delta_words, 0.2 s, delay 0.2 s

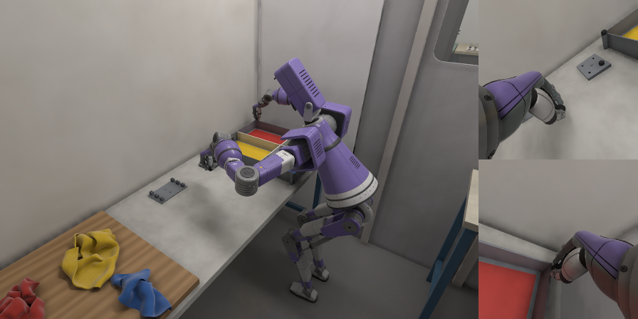R 111 874 1998, 0 100 0, -61 0 79, 12, tips 15 33 124, 21 61 126, 4 60 126, -13 53 122. L -167 830 1285, 1 100 -1, 79 -1 -61, 11, tips 15 -34 124, 21 -60 125, 4 -59 126, -13 -54 122. Base. Camera 1760, -1 52 85, 100 2 0

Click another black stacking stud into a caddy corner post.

R right 1 up 4 tipaway 0 close 12t501517494i499488496m500494498r500500500 L up 1 near 1 close 11t502481493i500511496m501507497r500500500 B500500500
